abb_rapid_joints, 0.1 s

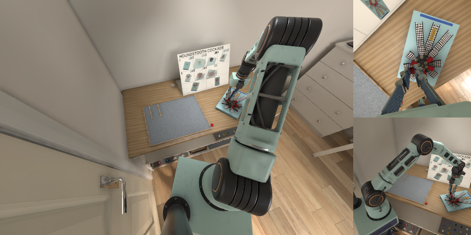R joints 5 51 -6 81 6 47 -21, 609 -93 96, 1 -1 -100, 13 -99 1, 15. Torso joints 431. Base. Camera -14 150 731, 50 11 -86, 22 -98 0
MoveAbsJ [5.3,51.1,-5.9,81.2,5.8,47.5,-20.6], vmax, fine, tool0;
g_MoveTo 14.9;
Set_torso [430.7];
Set_base [0.0,0.0,0.0];

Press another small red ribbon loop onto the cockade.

MoveAbsJ [7.6,55.8,-6.1,73.6,6.1,49.3,-21.1], vmax, fine, tool0;
g_MoveTo 0.2;
Set_base [-0.1,-0.2,0.0];
